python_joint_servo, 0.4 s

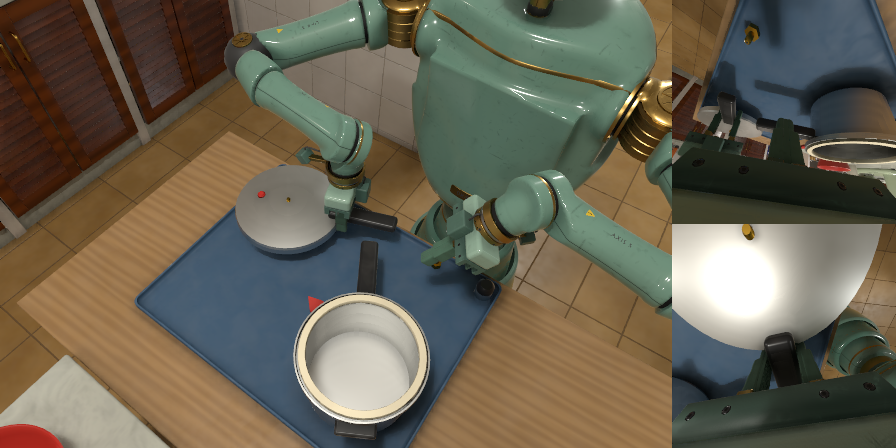R joints 87 42 -87 126 -136 111 115, 377 -142 67, -1 1 -100, -92 -39 0, 32. L joints 88 46 -82 138 86 -78 60, 399 57 146, 33 -50 -80, 83 55 0, 0. Torso joints 305. Base. Camera 847 217 846, -46 -37 -80, -64 77 0
right.servo_j([1.511, 0.728, -1.515, 2.204, -2.367, 1.935, 2.013])
right.gripper.move(0.032)
left.servo_j([1.535, 0.811, -1.423, 2.415, 1.493, -1.357, 1.055])
left.gripper.move(0.000)
torso.move(0.305)
base.move(0.000, 0.000, 0.000)

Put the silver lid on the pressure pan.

right.servo_j([1.532, 0.724, -1.511, 2.205, -2.356, 1.957, 2.006])
right.gripper.move(0.022)
left.servo_j([1.535, 0.812, -1.423, 2.416, 1.492, -1.356, 1.055])
